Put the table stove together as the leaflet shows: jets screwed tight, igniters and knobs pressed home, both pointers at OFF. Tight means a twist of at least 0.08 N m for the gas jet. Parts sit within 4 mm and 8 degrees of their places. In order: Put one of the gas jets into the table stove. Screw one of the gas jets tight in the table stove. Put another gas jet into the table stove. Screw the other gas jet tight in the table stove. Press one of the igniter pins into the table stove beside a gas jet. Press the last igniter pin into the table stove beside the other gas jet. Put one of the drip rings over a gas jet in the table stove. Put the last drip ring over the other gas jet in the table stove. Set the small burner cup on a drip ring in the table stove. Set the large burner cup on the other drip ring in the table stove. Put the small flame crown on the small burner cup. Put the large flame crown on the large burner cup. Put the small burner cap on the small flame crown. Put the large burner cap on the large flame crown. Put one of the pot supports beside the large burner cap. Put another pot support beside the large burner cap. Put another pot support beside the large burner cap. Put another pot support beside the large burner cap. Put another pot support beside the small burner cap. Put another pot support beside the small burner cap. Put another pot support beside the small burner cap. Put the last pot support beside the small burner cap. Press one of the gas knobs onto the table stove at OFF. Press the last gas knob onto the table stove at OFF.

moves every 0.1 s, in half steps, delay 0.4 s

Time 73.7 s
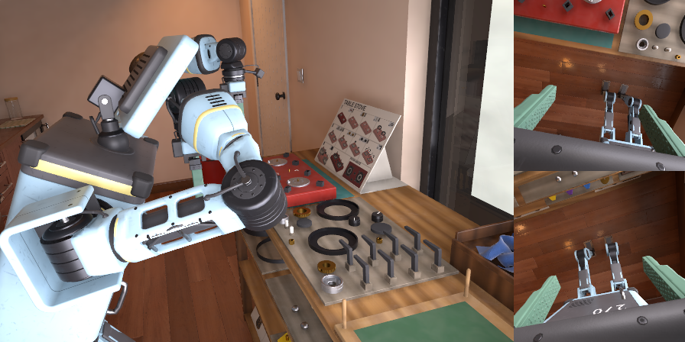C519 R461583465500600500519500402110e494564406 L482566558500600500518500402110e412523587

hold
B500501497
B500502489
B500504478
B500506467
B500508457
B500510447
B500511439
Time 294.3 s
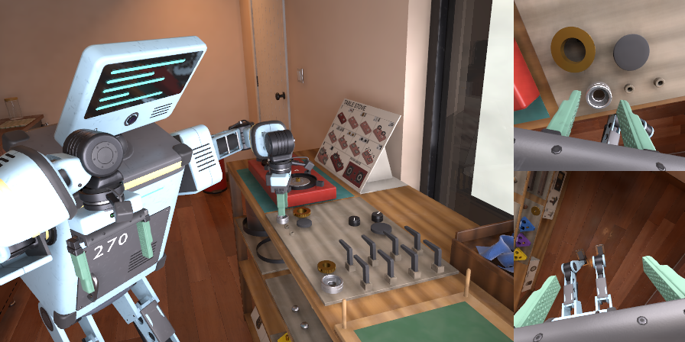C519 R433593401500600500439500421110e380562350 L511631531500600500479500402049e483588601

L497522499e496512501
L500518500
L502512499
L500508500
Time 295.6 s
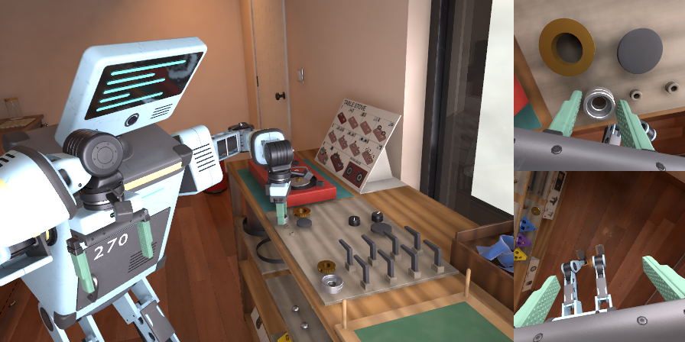C519 R433593401500600500439500421110e380562350 L510639531500600500479500402037e482590602

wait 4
L500486500
L500470500
L500446500
L499426503
L500412506
L503412516500496500500
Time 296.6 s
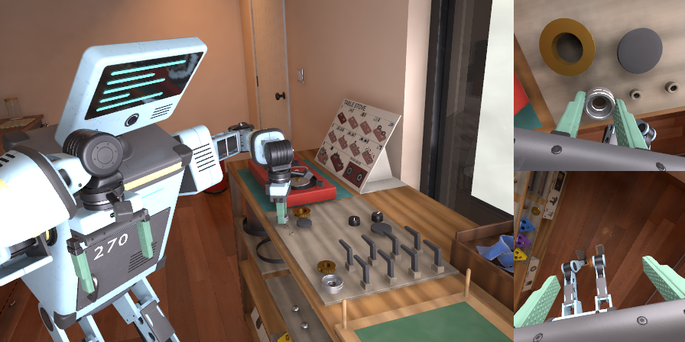C519 R433593401500600500439500421110e380562350 L510637531500600500479500402037e482590602

L515434541500490500500
L527462569500482500500
L531486587501478502500e450512526
L530498591503478501500e445502526
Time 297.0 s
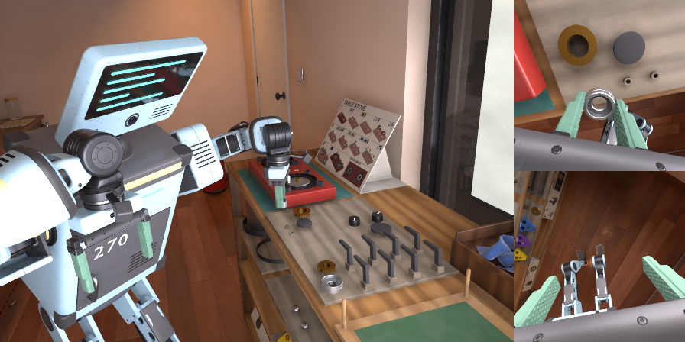C519 R433593401500600500439500421110e380562350 L510621532500600499479500402037e484589601

L531502593502478499500e442494527
L531500593501476497500
L531500593502476499500
L534500590502476499500
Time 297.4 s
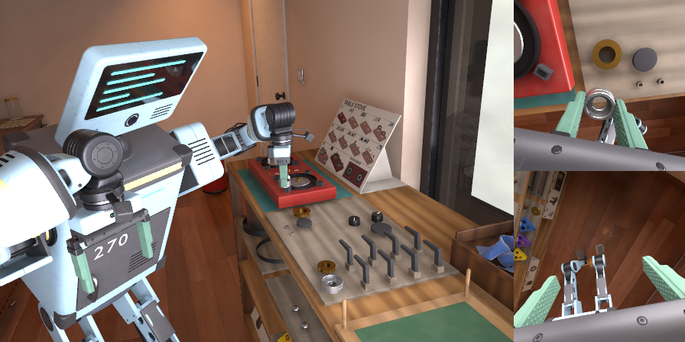C519 R433593401500600500439500421110e380562350 L516613547499600499492499400037e475592605

L535500587502478499500e479498507
L531502582500480500500
L522514562502484499500
L512528540502488499500
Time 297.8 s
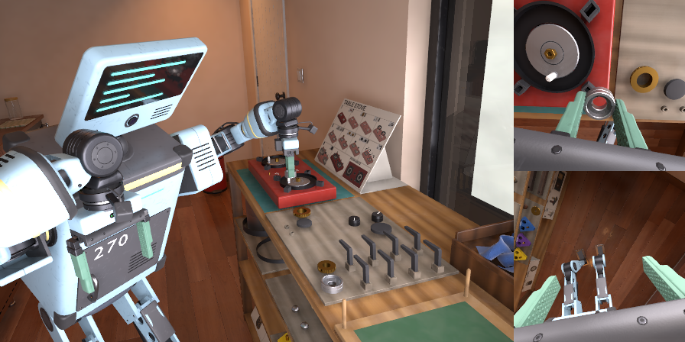C519 R433593401500600500439500421110e380562350 L522613567500600499509499400037e467592608

L507528519
L502522506
L500512500
hold
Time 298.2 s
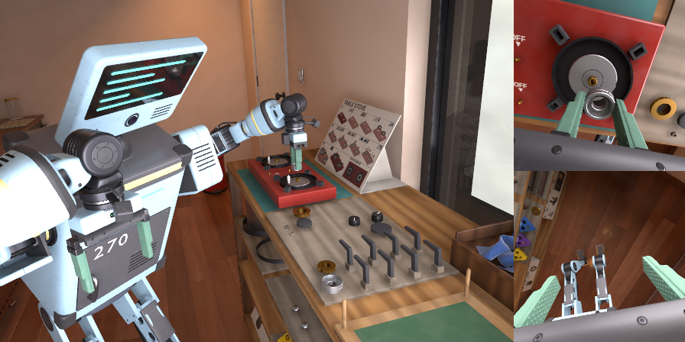C519 R433593401500600500439500421110e380562350 L528615582500600500523500403037e463592609

hold
hold
L500502500
L500506500
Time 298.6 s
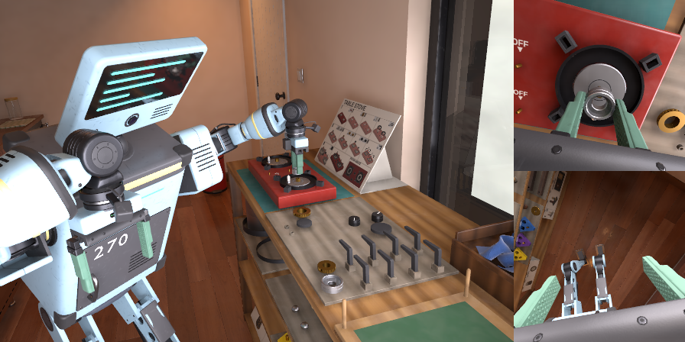C519 R433593401500600500439500421110e380562350 L528619583500600500524500403037e462593610

L500510500
L500510500
L500510500
L499510498
L502510499
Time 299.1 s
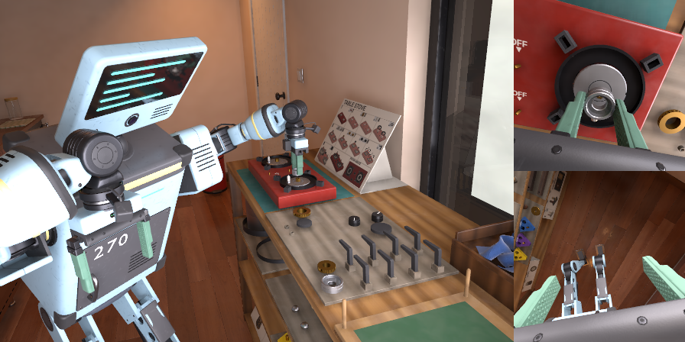C519 R433593401500600500439500421110e380562350 L528620583500600500524500403037e462593610

L502508499
L500508500
L500508500
L500506500
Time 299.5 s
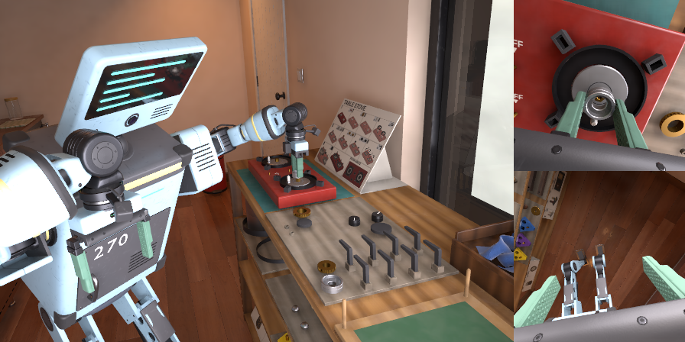C519 R433593401500600500439500421110e380562350 L528623583500600500524500403037e461594610

L500506500e494494502
L500506500
L500508500
L500508500
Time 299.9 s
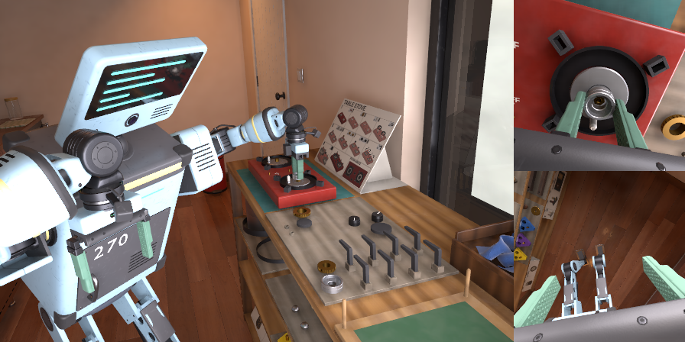C519 R433593401500600500439500421110e380562350 L529624583500600500524500403037e461594610

L498504501
L498504501
L501504502
L501504502
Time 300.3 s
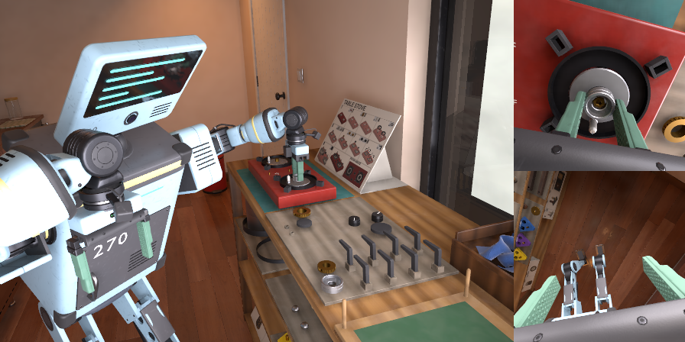C519 R433593401500600500439500421110e379561350 L529626583500600500524500403037e460593610

L500504500
L500504500
L502506499
L500500500
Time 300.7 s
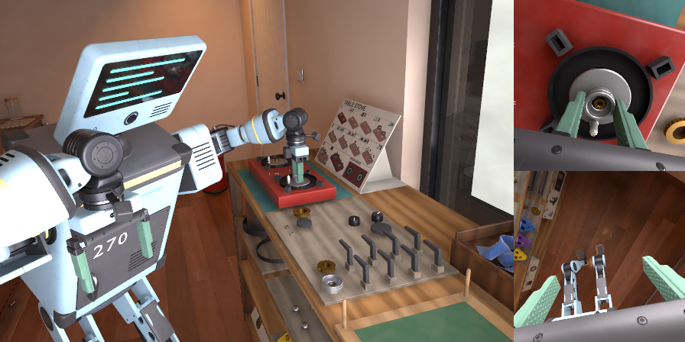C519 R433593401500600500439500421110e379561350 L529627584500600500524500403037e460593610

hold
hold
hold
hold
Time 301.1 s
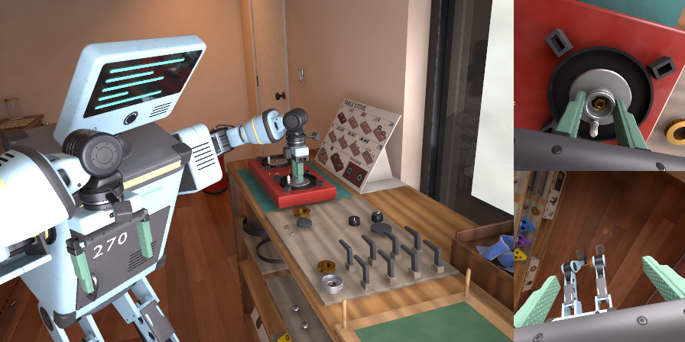C519 R433593401500600500439500421110e379561350 L528627584500600500524500403037e460593610

hold
L500500500500500500514
L500500500500500500513
hold
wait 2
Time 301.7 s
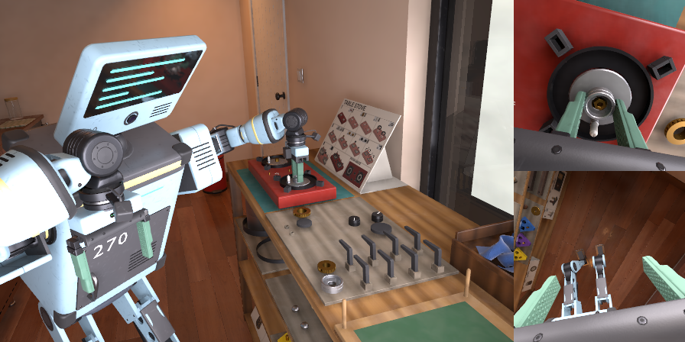C519 R433593401500600500439500421110e379561350 L528627584500600500524500403041e460593610

hold
L500486500
L501470497
L501450491500502500500
L500438481500504500504
L500450451500508500500
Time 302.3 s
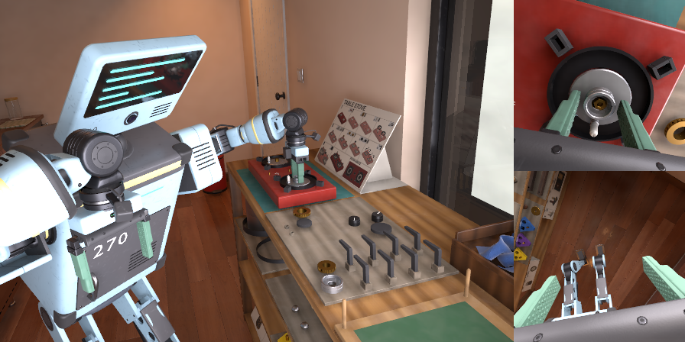C519 R433593401500600500439500421110e379561350 L528626584500600500524500403050e460593610

L500472422500514500500
L501492406500516500500
L500502404500516500500
L501502406500516500500
